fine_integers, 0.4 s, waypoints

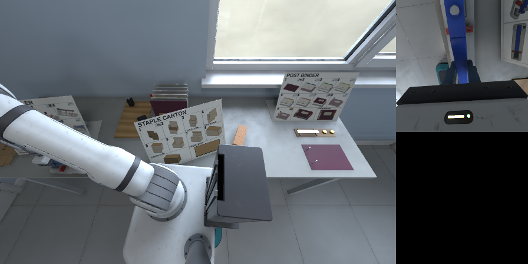R 602 -130 101, -1 0 -100, 6 -100 0, 22. Base. Head -85 58. Camera -70 81 793, 5 -53 -85, -100 -9 0
60218,-13021,10058,-31381,-938,86,2163,0,0,0,-14833,10106

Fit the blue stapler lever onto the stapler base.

60174,-13030,9782,-31381,-936,59,8,-12,-1,0,-14823,10108
